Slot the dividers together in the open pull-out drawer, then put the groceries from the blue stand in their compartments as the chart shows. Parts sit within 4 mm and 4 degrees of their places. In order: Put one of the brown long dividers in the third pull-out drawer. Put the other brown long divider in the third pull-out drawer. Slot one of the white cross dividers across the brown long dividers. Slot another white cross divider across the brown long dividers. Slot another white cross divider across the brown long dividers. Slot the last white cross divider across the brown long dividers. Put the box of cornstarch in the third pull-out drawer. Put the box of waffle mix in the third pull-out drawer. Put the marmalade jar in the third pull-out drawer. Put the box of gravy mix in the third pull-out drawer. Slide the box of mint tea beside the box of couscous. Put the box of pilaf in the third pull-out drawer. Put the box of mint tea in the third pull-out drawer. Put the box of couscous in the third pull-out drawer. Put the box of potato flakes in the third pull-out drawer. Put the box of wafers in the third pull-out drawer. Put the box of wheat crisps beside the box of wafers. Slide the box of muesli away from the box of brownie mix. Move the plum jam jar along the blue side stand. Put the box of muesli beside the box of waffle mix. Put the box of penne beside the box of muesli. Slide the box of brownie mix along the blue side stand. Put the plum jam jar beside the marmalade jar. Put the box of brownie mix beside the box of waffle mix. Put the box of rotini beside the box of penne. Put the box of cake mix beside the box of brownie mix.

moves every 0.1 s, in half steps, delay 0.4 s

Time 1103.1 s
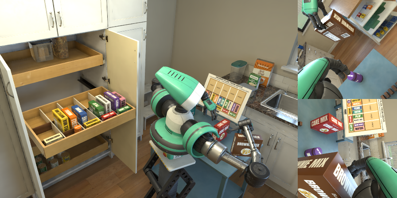C530 R670747554549587496509500600047t515516624i524578625m507578625r490542556l478542551e635718453 L625754624517598512443499582069t515495625i524411625m507411625r490460566l479461560e523714671

hold
hold
hold
hold
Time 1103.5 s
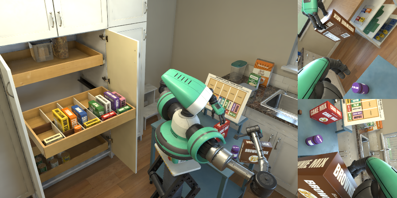C530 R676747542549587494514500599047t515516624i524578625m507578625r490542556l478542551e637718440 L634753614517598512447499585069t515495625i524411625m507411625r490460566l479461560e538714664

hold
hold
hold
hold
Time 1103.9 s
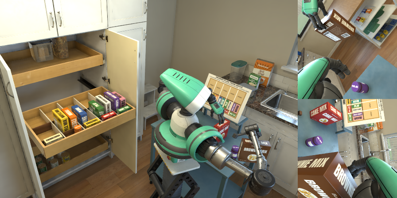C530 R676747543549587493514500599047t516516624i524578625m507578625r490542556l478542551e637718440 L633754615518598511447500585069t515495625i524411625m507411625r490460566l479461560e537714665

hold
L521518496498502502500t500499500i500501500m500501500
L543538495496504504500t500492500i499504500m500504499r500500499l500499499
L565558494491506505500t500498500i500501500m500501500r500500501l500499500
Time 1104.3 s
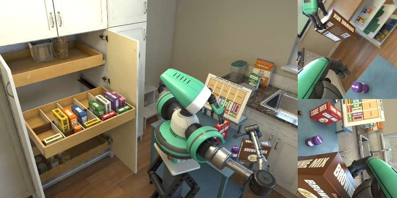C530 R676747543550587493514500599047t516516624i524578625m507578625r490542556l478542551e637718440 L633754615518598511447500585069t515495625i524411625m507411625r490460566l479461560e537714664

L575568495489508505500t500501500
L581572493489508505500t500503500r500500501l500500501
L581572493491508505500
L580572491491508505500
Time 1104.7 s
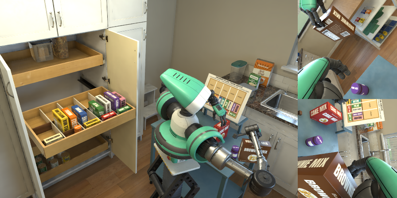C530 R675747543550587493514500599047t516516624i524578625m507578625r490542556l478542551e637718440 L641760614515599508449501586062t515491625i524414625m507414625r490460565l478461559e546718664

L580574491489508505500
L581574493489508505500e586536454
L581572493491508505500
L577572495492506503500
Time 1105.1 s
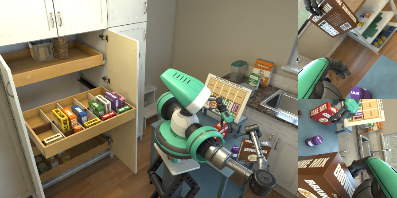C530 R676747543549587493514500599047t516516624i524578625m507578625r490542556l478542551e637718440 L655773612511599500453505588066t515493625i524413625m507413625r490460566l478461560e559724661

L567574494494506503500
L543566497496504502500
L521552496
L504530500
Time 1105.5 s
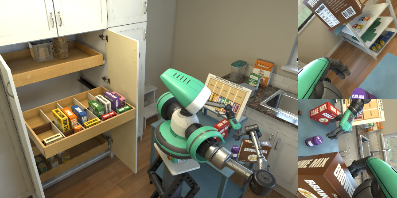C530 R676747543549587493514500599047t516516624i524578625m507578625r490542556l478542551e637718440 L673790609505599491459510591066t515494625i524413625m507413625r490460566l478461560e581734648

hold
hold
L500500500
hold
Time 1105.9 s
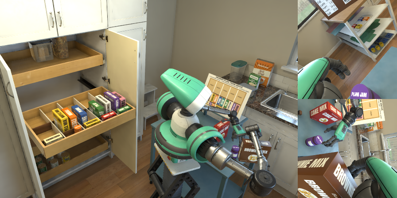C530 R676747543549587493514500599047t516516624i524578625m507578625r490542556l478542551e637718440 L679801608504599489460512591066t515494625i524413625m507413625r490460566l478461560e589738639

L500500500
L500502500
L500522502498500498500
L500544500
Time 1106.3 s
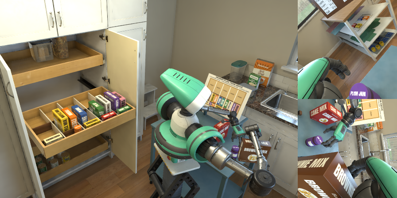C530 R676747543549587493514500599047t516516624i524578625m507578625r490542556l478542551e637718440 L679802609505599489460512591066t515494625i524413625m507413625r490460566l478461560e589739638

L500552500
L500544500
L500526500
hold
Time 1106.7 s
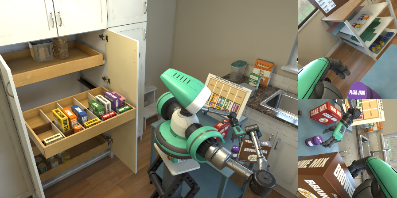C530 R676747543549587493514500599047t516516624i524578625m507578625r490542556l478542551e637718440 L679805609505599488460513591066t515494625i524413625m507413625r490460566l478461560e590740638

L498500500
hold
hold
Re501516506
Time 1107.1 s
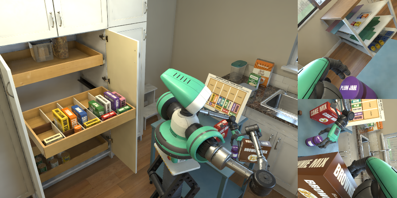C530 R676747543549587493514500599047t516516624i524578625m507578625r490542556l478542551e637718440 L680812608505599488460513591066t515494625i524413625m507413625r490460566l478461560e591743633

Re501534508
Re499542508
Re498548514
Re498552518
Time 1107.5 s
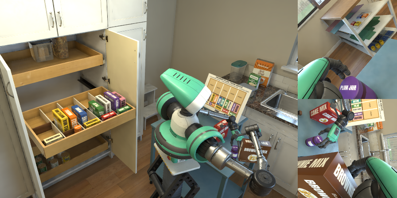C530 R676747543549587493514500599047t516516624i524578625m507578625r490542556l478542551e637718440 L680812608505599488460513591066t515494625i524413625m507413625r490460566l478461560e591743633

Re497556522
Re495560524
Re495562530
R498498500e495550526
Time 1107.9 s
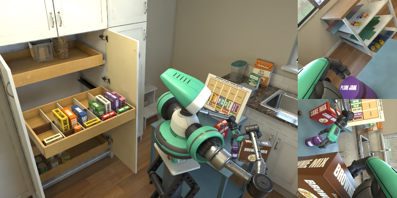C530 R676747543549587493514500599047t516516624i524578625m507578625r490542556l478542551e637725442 L680812609505599488460513591066t515494625i524413625m507413625r490460566l478461560e591743633

Re498524514
hold
hold
hold
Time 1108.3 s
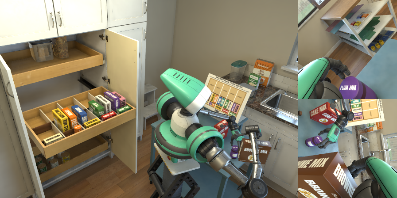C530 R676747543550587494514500599047t516516624i524578625m507578625r490542556l478542551e636737447 L680813608505599488460513591066t515494625i524413625m507413625r490460566l478461560e591743633

R498496500 Li500501500m500501500
Lt500496500i500505500m500505500
hold
Lt500496500i500505500m500505500
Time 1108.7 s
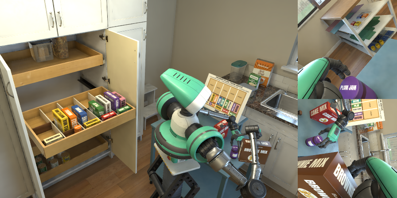C530 R676747543550587493514500599047t516516624i524578625m507578625r490542556l478542551e636740449 L680812609505599488460513591066t515494625i524413625m507413625r490460566l478461560e591743633

Lt500496500i500505500m500505500
Lt500496500i500505500m500501500
Lt500496500i500505500m500499500
Lt500496500i500499500
Lt500490499i499506500m500507499r500500499l501500499
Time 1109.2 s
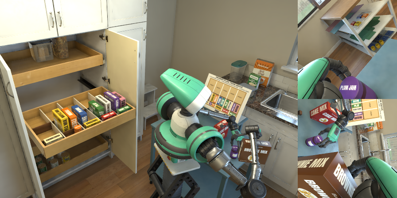C530 R676747543550587493514500599047t516516624i524578625m507578625r490542556l478542551e636740449 L680812608505599488460513591058t515490625i524418625m507417626r490460566l478461560e591743633

Lt502474495i498515498m499515497r500500497l501500497
Lt504460488i498524495m499522494
Lt504459486i498524494m499521493r500500497l501500497
Lt504457485i497525494m500523493r500500497l500500498
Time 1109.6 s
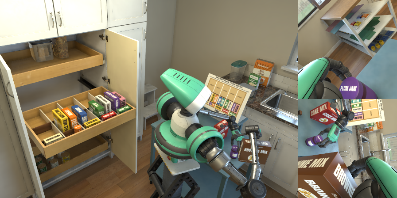C530 R676747543550587493514500599047t516516624i524578625m507578625r490542556l478542551e636740449 L680812608505599488460513591053t515487625i524420626m507418626r490460566l478461560e591743633

Li497525494r500500497l500500498
Lr500500497l500500498
Lr500500497l500499498
hold
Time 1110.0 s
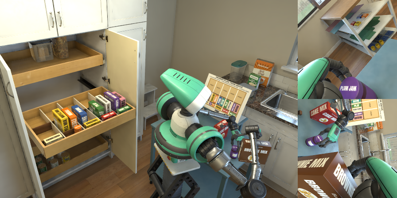C530 R676747543550587493514500599047t516516624i524578625m507578625r490542556l478542551e636740449 L680813608505599488460513591048t515484624i525422625m506421625r490460563l479461557e591743633

Lr500499497l500499498
hold
R497496494500494500500 L500482500
R497496488500484500500 L500460500r499499499l500499499e491482523
R496496479498474500500 L496436504498492500500e477474544
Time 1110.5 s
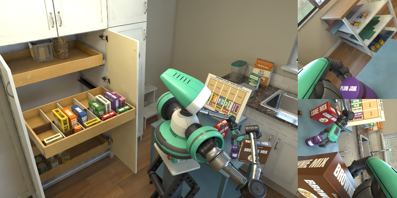C530 R676747543550587493514500599047t516516624i524578625m507578625r490542556l478542551e636740449 L680812609505599488460513591048t515484625i525422625m506421625r490460559l479460554e591743633

R495494473498468500500 L487424507498484500500
R496492469500464500500 L478430514500474500500t504456484r500498499l500500499
R496494469500464500500 L474444517500466498500
R495494471500464500500i498477495m498477492r500501500 L469458521498462500500
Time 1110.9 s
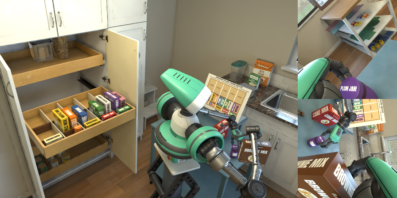C530 R676747542550587496509500600047t516516624i524578625m507578625r490542556l478542551e635740447 L680810609505599488460513591048t515484625i525422625m506421625r490459557l478459552e591742635

R497496473498464500500 L468462518498460500500
R499496476498470500500 L468462518498460500500
R498496480498478500500 L470460519498460500500
R497496488500486500500 L469460521498462500500
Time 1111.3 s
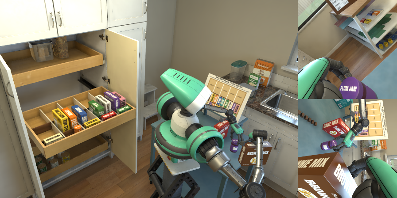C530 R675746537550586507485500599047t515516624i524578625m507578625r490542556l478542551e629735438 L676797611507599490445512583048t515484625i525422625m506421625r490457556l478458551e580737647

L467460520500460500500e450462528
L469460521500460500500
L470460519498460502500
L470462519498460502500
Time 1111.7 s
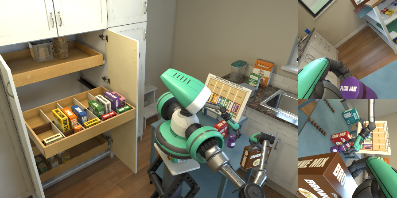C530 R675746532547586517465501593047t516516624i524578625m506578625r490543556l478542551e626732434 L670789616510599492424513564047t515484625i525422625m506421625r490457556l478458551e568732656

L470460519500460500500
L470460519500460500500
L470462519500460500500
L469462521500460502500
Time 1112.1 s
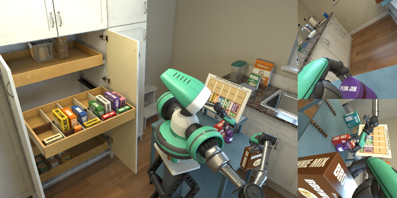C530 R675746532547586518462501592047t516516624i524578625m506578625r490543556l478542551e626732434 L664782620512599495409513540047t515484625i525422625m506421625r490457556l478458551e558725661

L469462521500460502500
L469462521500460502500
L470462519500460500500
L470462519500460500500
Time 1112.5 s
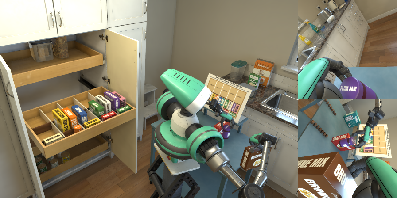C530 R675746532547586518462501593047t516516624i524578625m506578625r490543556l478542551e626732434 L659775625513599498402513513047t515484625i525422625m506421625r490457556l478458551e550722663

L470462519500460500500
L471462521500462502500
L472462519500462502500t506456484i496525494
L476468515500466502500
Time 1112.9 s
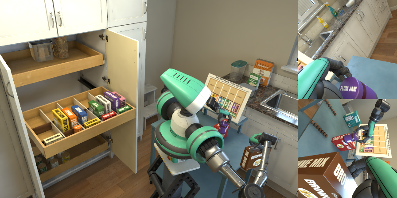C530 R675746532547586518462501593047t516516624i524578625m506578625r490543556l478542551e626732434 L653767629513599502402513485047t515484625i525422625m506421625r490457556l478458551e545720664

L480476512500474502500
L487484507500486502500
hold
hold
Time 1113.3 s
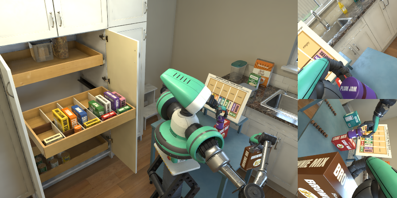C530 R675746532547586518462501593047t516516624i524578625m506578625r490543556l478542551e626732434 L647760634512599505410513458047t515484625i525422625m506421625r490457556l478458551e544718664

L500498500502500500500
hold
hold
Lt503456484
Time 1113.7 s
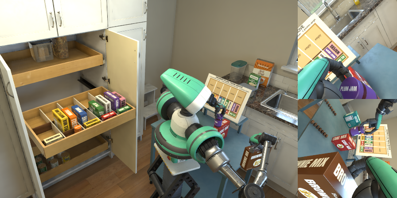C530 R675746532547586518462501593047t516516624i524578625m506578625r490543556l478542551e626732434 L644757635511599506416512447048t516484625i524422625m506422625r490457556l478458551e544717664

Rt502544484
hold
L496496498
hold
L496496500
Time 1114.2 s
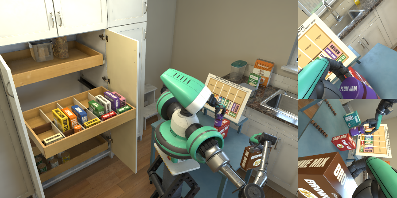C530 R675746532547586518462501593047t516516624i524578625m506578625r490543556l478542551e626732434 L644757635511599507416513447048t516484625i524422625m506422625r490457556l478458551e544718664

hold
hold
hold
B500501504
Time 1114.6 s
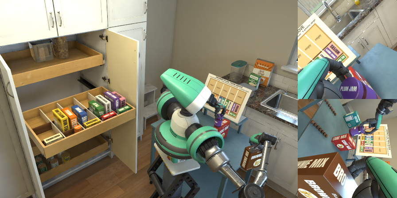C530 R675746532547586518462501593047t515516624i524578625m506578625r490543556l478542551e626732434 L644757635511599507416513447048t516484625i524422625m506422625r490457556l478458551e544718664

B500502510
B500504517
L498498502 B500505524
R496494502 B500507530
Lt502456484 B500509537
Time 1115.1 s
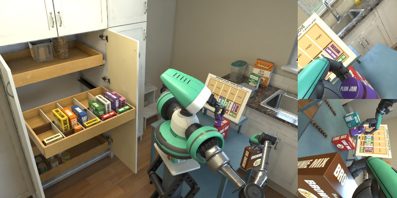C530 R675746533547586519461501592047t515516624i524578625m506578625r490543556l478542551e626732435 L643757636510599507416513447048t516484625i524422625m506422625r490457556l478458551e543717664

B500511543
B500511549
B500512554
B500514560
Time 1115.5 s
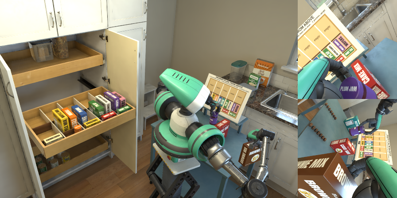C530 R674746546545586523454501589047t515516624i524578625m506578625r490543556l478542551e634732444 L633757646510599508421513440048t515484625i524422625m506422625r490457556l478458551e531717665

B500516565
B500516569
B499517573
B499518577
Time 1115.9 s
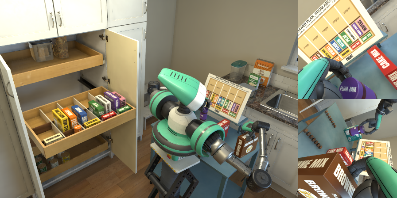C530 R670746564542586528442501582047t515516624i524578625m506578625r490543556l478542551e643732456 L617757658509599509430513430047t513485624i524423625m506422625r490457556l478458551e516717665

B499520581
Lt506456484 B500520584
B499520586
B499520588
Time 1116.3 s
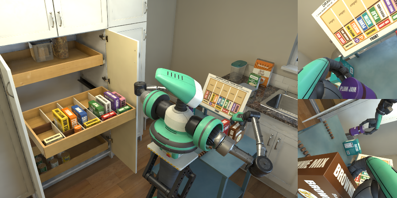C530 R660746592535587536427501569047t515516624i524578625m506578625r490543556l478542551e655732480 L589757674507599511445513417047t513485624i524423625m506422625r490457556l478458551e490717660

B499521589
B500521590
B499521591
B499522591
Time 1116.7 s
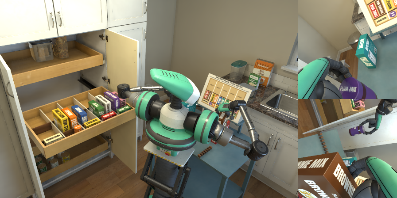C530 R641746622526587543413501549047t515516624i524578625m506578625r490543556l478542551e662732511 L552757685504599512466512407048t514485624i524423625m506422625r490457556l478458551e460717648

B499522590
B499521588
B499520587
B499520585
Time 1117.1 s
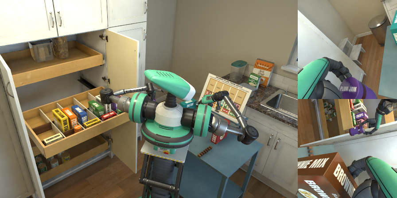C530 R613746648514587548403501525047t515516624i524578625m506578625r490543556l478542551e662732546 L511757686501599512491513401047t514485624i524423625m506422625r490457556l478458551e431717626

B499519582
B499518579
B500518575
B500517571
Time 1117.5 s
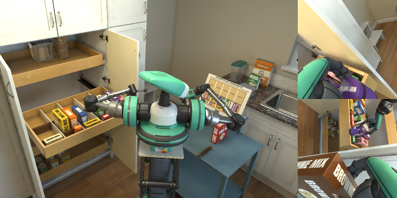C530 R580746666501587550400501501047t515516624i524578625m506578625r490543556l478542551e653732579 L472757677498599512516513402047t514485624i524423625m506422625r490457556l478458551e409717599

B500516567
B500514563
B500514557
B500512551
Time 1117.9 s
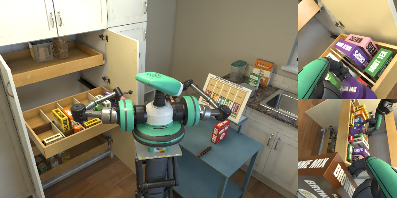C530 R548746674490587549402501478047t515516624i524578625m506578625r490543556l478542551e638732606 L441757661495599512537513408047t514485624i524423625m506422625r490457556l478458551e396717570

B500511546
B500509540
B500508533
B500506527
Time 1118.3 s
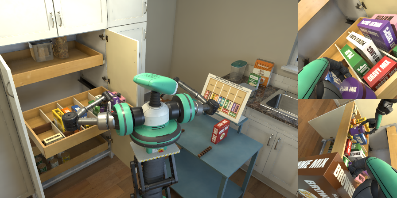C530 R522746675482587547408501462047t515516624i524578625m506578625r490543556l478542551e622732625 L419757644493599511553513416047t514485624i524423625m506422625r490457556l478458551e391717546

B500505521
B500503514
hold
hold
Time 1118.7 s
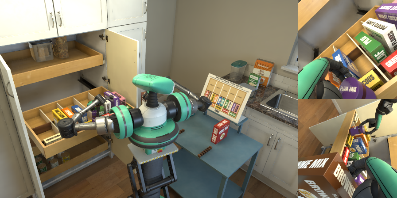C530 R506746674477586544412501452047t515516624i524578625m506578625r490543556l478542551e610732635 L407757631492599510562513422047t514485624i524423625m506422625r490457556l478458551e389717530

hold
hold
hold
hold
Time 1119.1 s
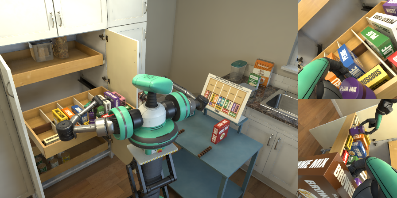C530 R501746673475586544414501449047t515516624i524578625m506578625r490543556l478542551e605732639 L403757627492599510564513424047t514485624i524423625m506422625r490457556l478458551e389717524

L471496487500490500500
L442496477500480498500
L413496468498472498500
L402496462498468498500
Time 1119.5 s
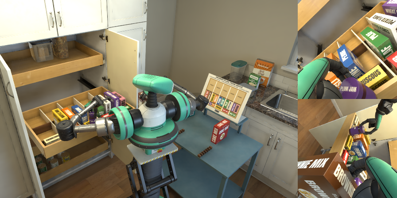C530 R501746673475586544414501449047t515516624i524578625m506578625r490543556l478542551e605732639 L403757627492599509564513424047t514485624i524423625m506422625r490457556l478458551e389717524

L392496459500464500500
L392496459500464498500
L394496459498466498500
L402498462498468500500
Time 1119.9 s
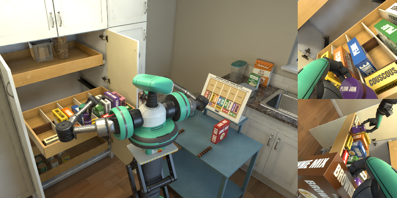C530 R502746673475586544414501449047t515516624i524578625m506578625r490543556l478542551e605732639 L391757623492599507575511434047t515485624i524423625m506422625r490457556l478458551e390716520

L429514472498476500500
L460528483500486500500
L485522492t506456484i497525493m501521494
L496506496500498502500
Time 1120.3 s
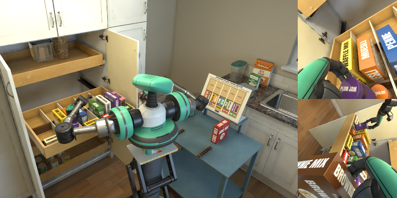C530 R501746673475586544414501449047t515516624i524578625m506578625r490543556l478542551e605732639 L369757615492600505589509454047t515485624i524423625m506422625r490457556l478458551e391715515

hold
hold
hold
hold
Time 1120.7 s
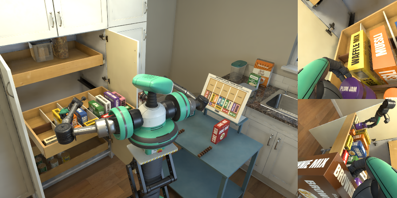C530 R501746673475586544414501449047t515516624i524578625m506578625r490543556l478542551e605732639 L360761612492600504592509463048t515485625i524423625m506422625r490457556l478458551e391715514

L500500500500496500500
L500502500500494500500
L500504500500492500500
L502504500500492502500
L502506500500492502500
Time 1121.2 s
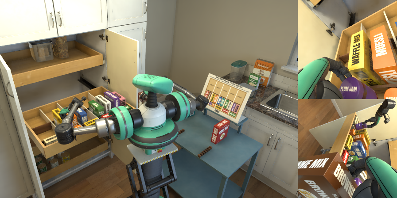C530 R501746673475586544414501449047t515516624i524578625m506578625r490543556l478542551e605732639 L361761612492600503592509463048t516485625i524423625m507422625r490457556l478458551e391715514

L502510500500492500500
L500526498
L500544498
L500560498e500504504
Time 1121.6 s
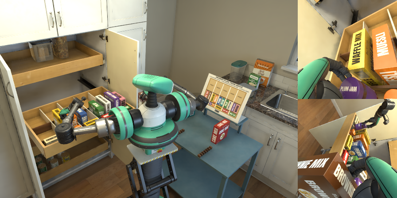C530 R501746673475586544414501449047t515516624i524578625m506578625r490543556l478542551e605732639 L360762612491600503594509468048t516485625i524423625m507422625r490457556l478458551e391716516

L500564498e499506506
L502562498
L502556498
L500542498
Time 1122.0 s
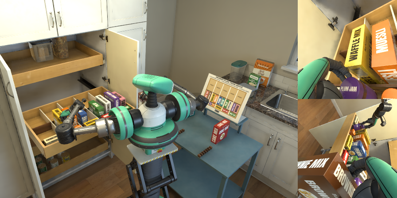C530 R501746673475586544414501449047t515516624i524578625m506578625r490543556l478542551e605732639 L360770613491600502595509471048t516485625i524423625m507422625r490457556l478458551e390718518

L500530498
Ri497476494m500477491 L500516498
hold
hold
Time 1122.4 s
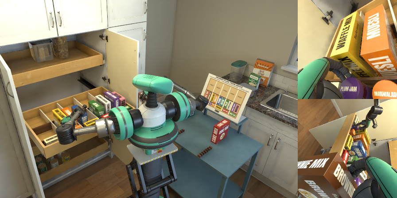C530 R501746673475586544414501449047t515516624i524578625m506578625r490543556l478542551e605732639 L360782613491600502595509471048t516485625i524423625m507422625r490457556l478458551e390720519

L502496500
L502498500t502466491i497519496m500516496
Lt501488498i499507499m500506499
Lt500501500i500499500m500499500
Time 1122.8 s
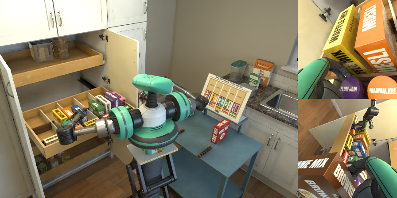C530 R501746673475586544414501449047t515516624i523578625m507578625r490543556l478542551e605732639 L360786613491600503595509471048t516485625i524423625m507422625r490457556l478458551e391721519

Lt500501500
Lt500501500i500498500m500498500
Lt500501500i500498500m500498500
Lt500505500i500494500m500494500r500501501l500501501
